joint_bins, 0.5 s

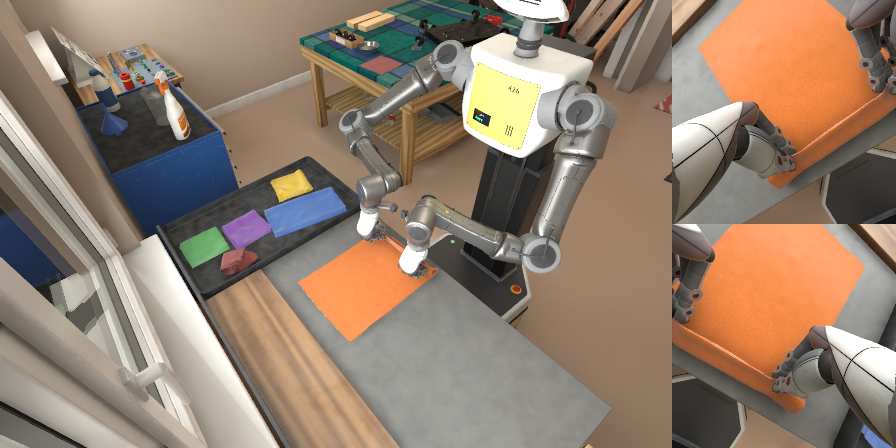R joints 48 35 -65 107 58 -92 74, 516 -85 38, -60 -1 -80, 80 1 -61, 0, tips 17 40 136, 26 55 136, 6 56 135, -11 52 131. L joints 32 21 -42 106 40 -110 59, 508 92 37, -61 -1 -80, -80 -1 61, 1, tips 16 -37 136, 25 -54 136, 8 -54 137, -11 -52 131. Torso joints 764. Base. Camera 1135 614 1061, -37 -59 -72, -81 59 -7

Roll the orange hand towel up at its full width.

127 130 126 133 117 131 131 21 125 105 132 130 147 132 129 142 130 128 146 130 132 137 118 134 127 139 136 24 125 149 131 130 109 131 128 110 130 128 116 129 127 128 128 128
